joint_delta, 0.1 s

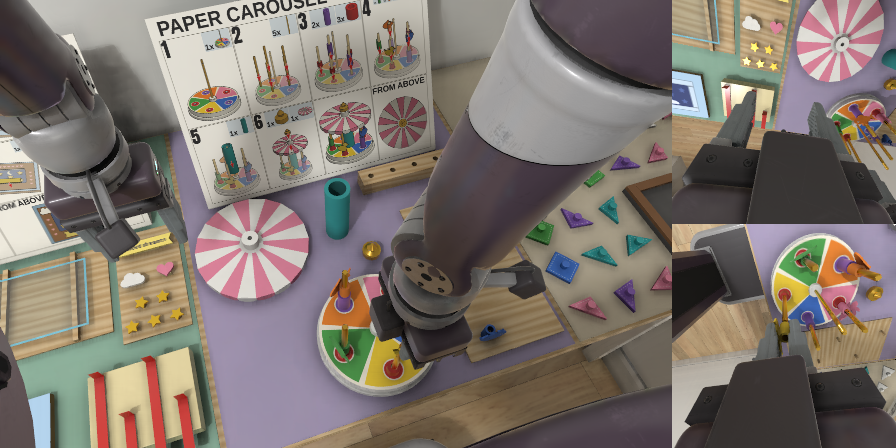R joints -39 15 62 95 0 8 -51, 275 -14 965, 0 0 -100, 100 -1 0, 15. L joints 6 42 17 96 0 25 -7, 464 234 1011, 0 0 -100, 0 -100 0, 66. Torso joints 874. Base. Camera 149 109 1469, 49 -16 -86, -31 -95 0

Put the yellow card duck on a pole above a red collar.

R497505498495499503503495 L500500500499500500500500 B500500500
